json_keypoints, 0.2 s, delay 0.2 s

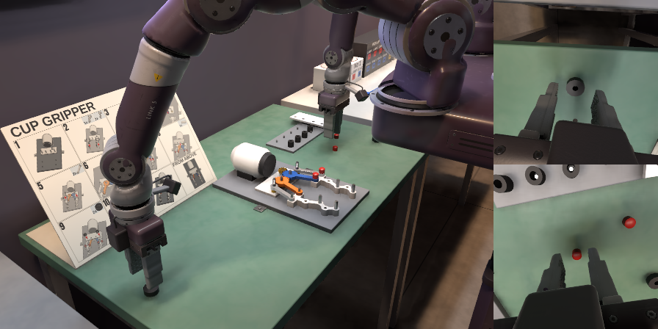R 388 -207 57, 1 0 -100, 0 -100 0, 32. L 375 514 55, 0 0 -100, 99 -14 0, 44. Base. Camera -127 858 571, 54 -69 -47, -79 -61 -2
{"right": {"points": [387.2, -207.4, 176.9, 388.0, -181.7, 56.9, 387.9, -233.3, 56.9]}, "left": {"points": [375.1, 514.5, 174.6, 406.3, 509.7, 54.5, 342.9, 518.6, 54.7]}, "base": [0.0, 0.0, 0.000]}

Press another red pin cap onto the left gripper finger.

{"right": {"points": [372.9, -206.3, 144.9, 373.5, -180.3, 24.9, 373.4, -232.0, 24.8]}, "left": {"points": [375.3, 514.6, 174.4, 406.7, 509.7, 54.3, 342.8, 518.8, 54.6]}, "base": [0.1, -0.1, 0.000]}
